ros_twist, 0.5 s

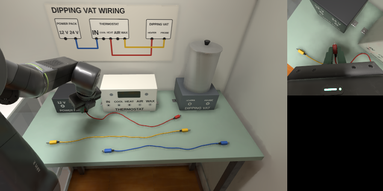R 423 195 94, 13 40 -91, 95 -31 0, 12. Camera 43 -270 593, 71 35 -61, 45 -89 2

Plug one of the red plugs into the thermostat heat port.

twist: {linear: {x: 0.053, y: -0.095, z: -0.010}, angular: {x: 0.00, y: -0.01, z: -0.54}}
gripper: {position: 0.000}
